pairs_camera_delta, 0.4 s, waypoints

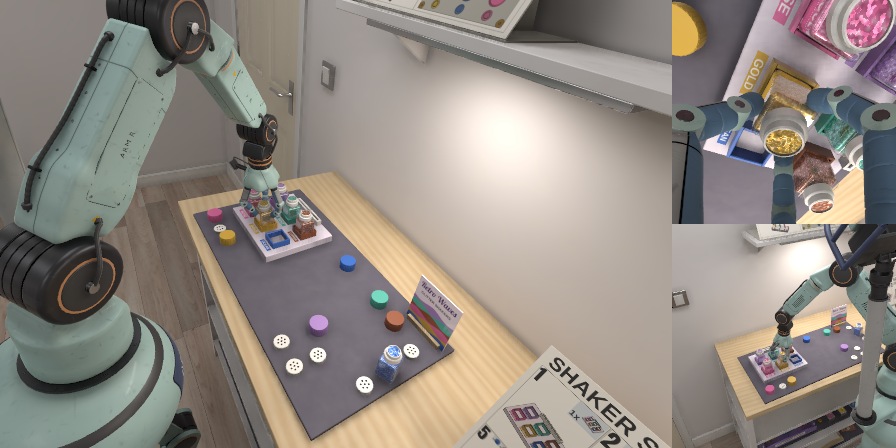R -204 -43 1010, -8 73 68, 85 -30 43, 42, tips 0 -26 146, 26 14 147, -28 15 147. Base. Camera 685, 10 -79 -60

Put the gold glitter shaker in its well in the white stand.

position x=+0 y=+4 z=+9 rotation rx=-4.6 ry=-0.8 rz=+0.3 grip=-15 thumb thumb_x=+0 thumb_y=+4 thumb_z=-1 index index_x=-8 index_y=-5 index_z=-3 middle middle_x=+9 middle_y=-4 middle_z=-2 | base forward=+0 left=+0 turn_left=+0.0
